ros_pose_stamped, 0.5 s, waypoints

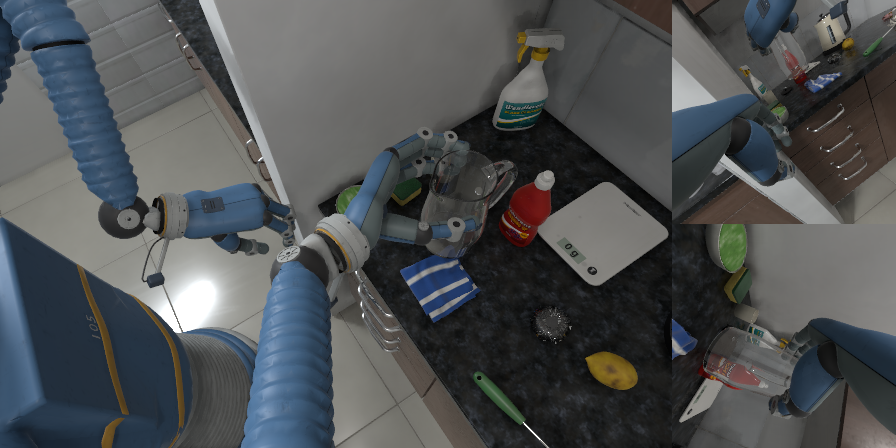R 813 -204 243, 88 -42 -20, 43 90 1, 92, tips 27 22 198, 37 141 200, 8 138 200, -21 139 194. L 513 21 33, 27 -5 -96, -94 17 -28, 34, tips 26 -45 198, 42 -105 200, 11 -104 199, -19 -64 106. Camera 488 -458 865, 17 46 -87, 85 -52 -10
right_pose: {position: {x: 0.8128, y: -0.2040, z: 0.2435}, orientation: {x: 0.175, y: 0.756, z: -0.138, w: 0.616}}
right_gripper: {position: 0.0917}
right_thumb: {thumb_x: 0.0267, thumb_y: 0.0220, thumb_z: 0.1980}
right_index: {index_x: 0.0374, index_y: 0.1411, index_z: 0.1997}
right_middle: {middle_x: 0.0080, middle_y: 0.1381, middle_z: 0.1995}
right_ring: {ring_x: -0.0210, ring_y: 0.1395, ring_z: 0.1937}
left_pose: {position: {x: 0.5126, y: 0.0212, z: 0.0325}, orientation: {x: -0.634, y: 0.761, z: -0.108, w: 0.090}}
left_gripper: {position: 0.0338}
left_thumb: {thumb_x: 0.0264, thumb_y: -0.0449, thumb_z: 0.1978}
left_index: {index_x: 0.0419, index_y: -0.1046, index_z: 0.1998}
left_middle: {middle_x: 0.0112, middle_y: -0.1045, middle_z: 0.1995}
left_ring: {ring_x: -0.0186, ring_y: -0.0643, ring_z: 0.1061}

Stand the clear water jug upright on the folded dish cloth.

right_pose: {position: {x: 0.7629, y: -0.2602, z: 0.2112}, orientation: {x: 0.180, y: 0.755, z: -0.146, w: 0.613}}
right_gripper: {position: 0.0766}
right_thumb: {thumb_x: 0.0246, thumb_y: 0.0550, thumb_z: 0.1930}
right_index: {index_x: 0.0368, index_y: 0.1219, index_z: 0.1995}
right_middle: {middle_x: 0.0081, middle_y: 0.1280, middle_z: 0.1985}
right_ring: {ring_x: -0.0209, ring_y: 0.1348, ring_z: 0.1937}
left_pose: {position: {x: 0.5121, y: 0.0213, z: 0.0329}, orientation: {x: -0.634, y: 0.760, z: -0.107, w: 0.091}}
left_thumb: {thumb_x: 0.0262, thumb_y: -0.0441, thumb_z: 0.1979}
left_ring: {ring_x: -0.0185, ring_y: -0.0648, ring_z: 0.1059}
